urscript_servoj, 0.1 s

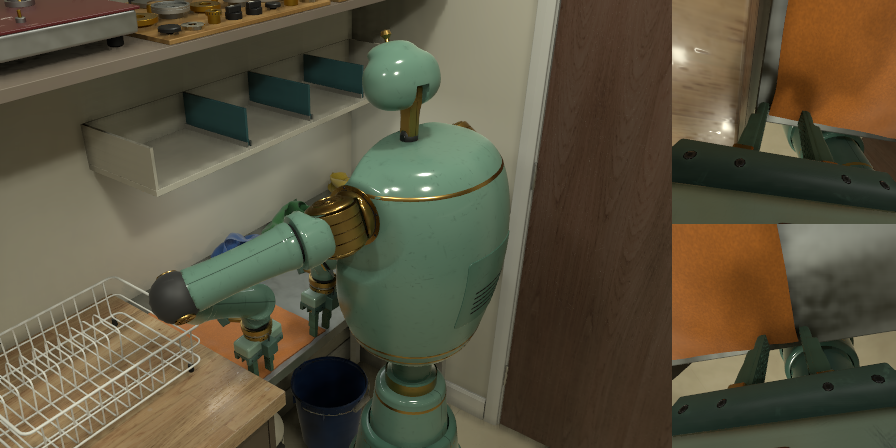R joints 37 7 -85 105 72 -118 -50, 243 52 877, 4 7 -100, 0 -100 -7, 38. L joints 73 64 -124 130 60 -65 -79, 244 262 878, 3 -7 -100, 0 -100 7, 37. Torso joints 437. Base. Camera -634 1103 1919, 54 -69 -48, -79 -61 -1
servoj([0.6537, 0.1224, -1.4775, 1.8349, 1.2646, -2.0532, -0.8763]) # right
rq_move(167) # right
servoj([1.2820, 1.1105, -2.1723, 2.2726, 1.0535, -1.1385, -1.3778]) # left
rq_move(169) # left
set_torso([0.437])
set_base([0.000, 0.000, 0.0000])

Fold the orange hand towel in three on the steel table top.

servoj([0.6512, 0.1220, -1.4788, 1.8275, 1.2553, -2.0427, -0.8857]) # right
servoj([1.2736, 1.1062, -2.1720, 2.2617, 1.0442, -1.1284, -1.3804]) # left
